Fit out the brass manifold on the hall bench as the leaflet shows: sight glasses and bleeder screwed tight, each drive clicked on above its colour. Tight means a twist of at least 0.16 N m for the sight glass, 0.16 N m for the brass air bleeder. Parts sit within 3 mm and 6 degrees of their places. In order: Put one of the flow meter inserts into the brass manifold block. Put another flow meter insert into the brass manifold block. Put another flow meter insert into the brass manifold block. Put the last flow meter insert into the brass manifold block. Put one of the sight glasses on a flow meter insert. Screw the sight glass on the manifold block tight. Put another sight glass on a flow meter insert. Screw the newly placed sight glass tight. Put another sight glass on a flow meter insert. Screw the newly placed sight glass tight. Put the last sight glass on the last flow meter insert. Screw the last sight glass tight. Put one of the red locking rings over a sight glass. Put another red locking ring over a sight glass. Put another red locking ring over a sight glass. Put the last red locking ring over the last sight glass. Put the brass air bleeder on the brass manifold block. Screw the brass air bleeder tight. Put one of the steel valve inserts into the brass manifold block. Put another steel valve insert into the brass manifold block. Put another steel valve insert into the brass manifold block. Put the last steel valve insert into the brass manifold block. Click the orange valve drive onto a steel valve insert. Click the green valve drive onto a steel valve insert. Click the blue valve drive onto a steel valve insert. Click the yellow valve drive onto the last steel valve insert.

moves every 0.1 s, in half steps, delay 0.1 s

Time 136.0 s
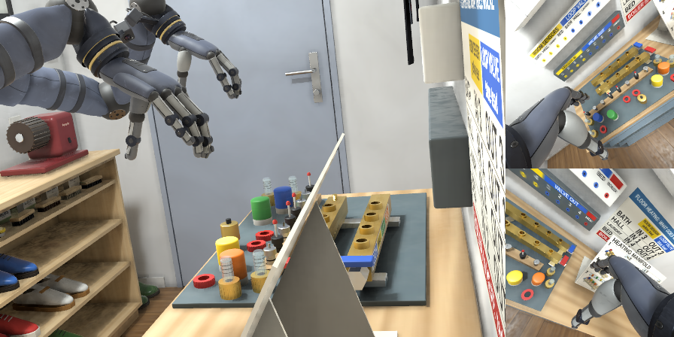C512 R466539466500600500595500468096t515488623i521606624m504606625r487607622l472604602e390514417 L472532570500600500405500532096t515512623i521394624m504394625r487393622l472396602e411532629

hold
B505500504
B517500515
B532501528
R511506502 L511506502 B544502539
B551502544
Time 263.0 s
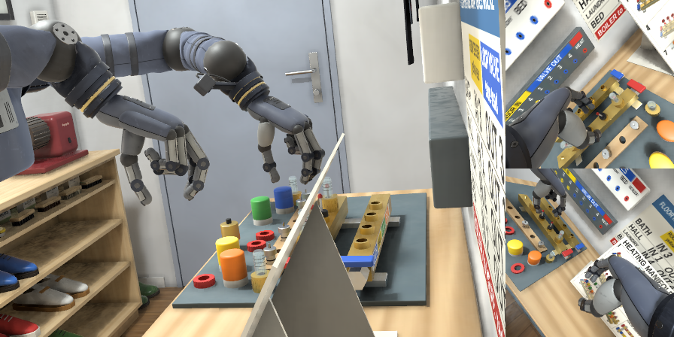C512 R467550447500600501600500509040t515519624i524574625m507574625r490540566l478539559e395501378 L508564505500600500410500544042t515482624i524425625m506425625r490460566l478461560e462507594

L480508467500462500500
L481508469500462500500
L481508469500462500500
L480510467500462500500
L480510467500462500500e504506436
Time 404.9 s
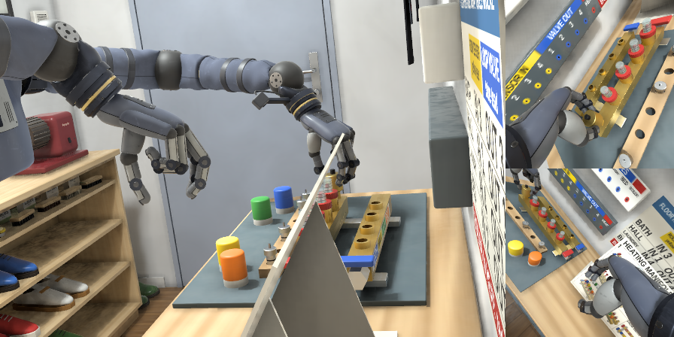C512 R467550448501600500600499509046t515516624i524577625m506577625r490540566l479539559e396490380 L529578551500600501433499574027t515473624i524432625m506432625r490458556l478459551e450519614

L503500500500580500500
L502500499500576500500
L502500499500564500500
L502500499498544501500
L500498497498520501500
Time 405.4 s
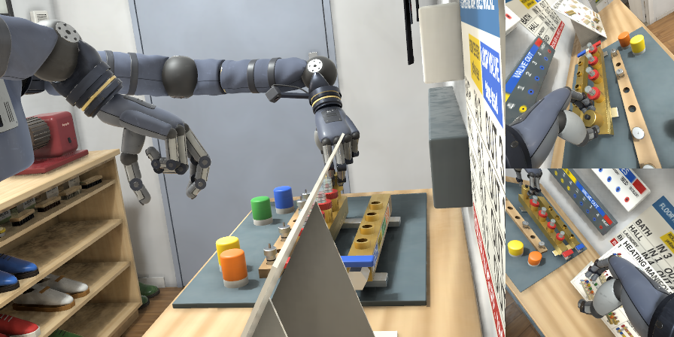C512 R467550448501600500600499509046t515516624i524577625m506577625r490540566l479539559e396490380 L530578551500600500499500600027t515473624i524431625m506431625r490458556l478459551e459523596

L500498497500506500500t498489498r499499499l500499500
hold
hold
L500500497500488500500t499494498i499503499m500502499
L502500499500472500500t501500500i500499500m500501500l500501500
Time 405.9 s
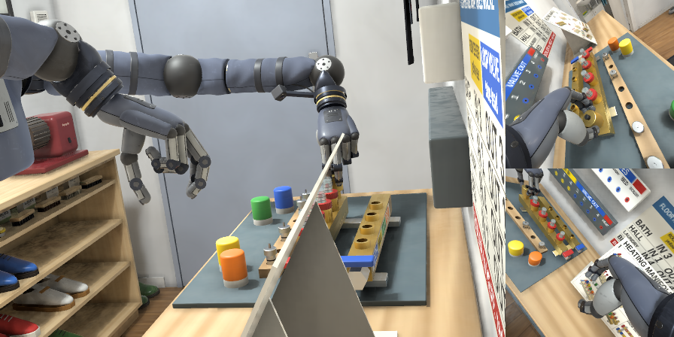C512 R467550448501600500600499509046t515516624i524577625m506577625r490540566l479539559e396490380 L530578551500600500505500600027t515474624i524432625m506431625r489457556l478458551e459522594

L501500502500446500500t501501500i500498500m500498500r501500500
L500500500500422500500t501502500i500497500m500497500
L497500500499416498500t501502500i500497500m500496500e464484575
L497498500499422498500i500498500m500498500
L497498500499428498500t500502500r500501502l501500501
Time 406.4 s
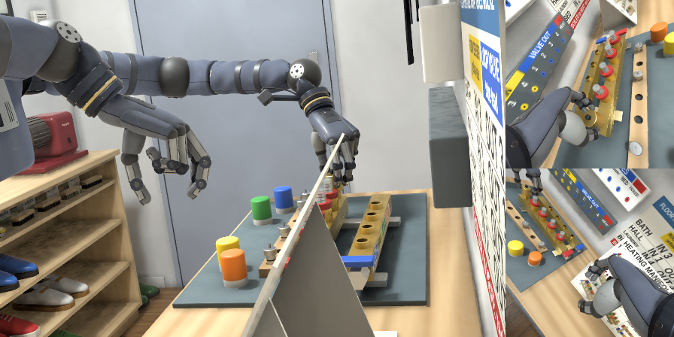C512 R467550448501600500600499509046t515516624i524577625m506577625r490540566l479539559e396490380 L530578551500600501452499587033t515477624i524429625m506428625r490457556l478459551e452522611

L500500497498428501500t500502500m500499500l501502503e487492520
L500502497498428501500t500502500i500499500r500502505l501502505
L500502500500430500500l500501503
L500500500500424500500l500500502
L500498500500414500500r499500502l500500502
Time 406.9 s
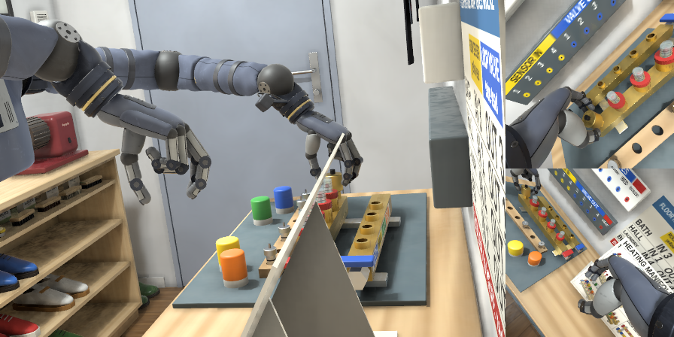C512 R467550448501600500600499509046t515516624i524577625m506577625r490540566l479539559e396490380 L530579551500600500407500538037t515479624i524427625m506427625r491460561l478461555e449519615

L502498499502406499500t500501500
L502500499500398500500r500500502e534510436
L500500500500392500500r500500502l501500502
L500500500501390502500r500500502
L499502498501398502500t500495500i500505500m500505500r500500503l501500502e534508402
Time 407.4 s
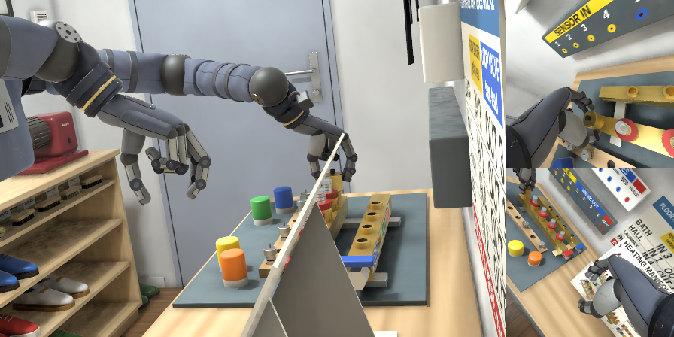C512 R467550448501600500600499509046t515516624i524577625m506577625r490540566l479539559e396490380 L530578551501600499414500450038t515480624i524427625m506427625r490460563l478461558e456522602

L497500500502418503500t500489500i500511500m500511500l500500501
L497498500502444503500t500498500i499500500m500499500r500500501
L498500501501474502500t501495499i499499500m500500499r500500499l500500499
L498502501500502500500t502490497i499501499m500503498r500500497l501500497
L500500503500530500500t502487497i499505499m500505499r500500497
